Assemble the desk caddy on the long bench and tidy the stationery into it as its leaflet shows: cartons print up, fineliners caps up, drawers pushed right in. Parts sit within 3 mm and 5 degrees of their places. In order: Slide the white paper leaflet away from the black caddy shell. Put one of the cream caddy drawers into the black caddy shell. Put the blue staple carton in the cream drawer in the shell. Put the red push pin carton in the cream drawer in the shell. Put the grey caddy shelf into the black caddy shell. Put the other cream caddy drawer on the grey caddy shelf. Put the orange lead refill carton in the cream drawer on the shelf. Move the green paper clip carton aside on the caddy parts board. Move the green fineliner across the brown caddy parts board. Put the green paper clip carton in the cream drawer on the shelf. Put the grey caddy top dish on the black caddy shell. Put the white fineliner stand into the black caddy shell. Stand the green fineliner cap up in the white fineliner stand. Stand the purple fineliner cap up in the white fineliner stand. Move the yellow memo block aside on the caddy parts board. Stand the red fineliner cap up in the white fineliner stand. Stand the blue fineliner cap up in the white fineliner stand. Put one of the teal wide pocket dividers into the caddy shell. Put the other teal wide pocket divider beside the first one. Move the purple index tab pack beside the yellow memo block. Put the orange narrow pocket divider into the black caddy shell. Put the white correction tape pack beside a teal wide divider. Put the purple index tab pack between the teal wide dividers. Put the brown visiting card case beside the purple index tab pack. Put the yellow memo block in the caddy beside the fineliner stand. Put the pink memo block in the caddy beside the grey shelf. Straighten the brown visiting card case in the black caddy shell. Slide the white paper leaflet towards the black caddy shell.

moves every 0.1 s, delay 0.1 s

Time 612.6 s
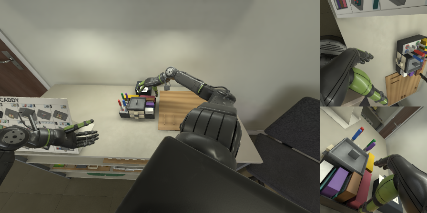C547 R481624395474596513404473506096t515484621i521605624m504610624r488610620l472607600e568586336 L426609318584520551528404492096t515512623i521394624m504394625r487393622l472396602e401586215 E442547

R505493487505521499500
R504497488501526500500l500501499e512505486
R502497490497529501500e503514488
R502498493494530501500e495519492
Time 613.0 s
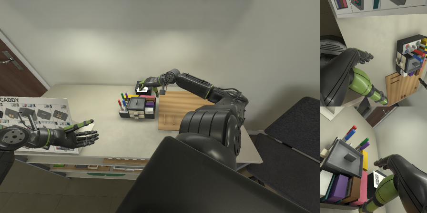C547 R483620391483595526411474537096t515484621i521605624m504610624r488610620l472607601e576587329 L426609318584520551528404492096t515512623i521394624m504394625r487393622l472396602e401586215 E442547

R502498494494530501500l499503498e489522495
R502497495493530501500
R502497496492529501500
R502497496491529500500
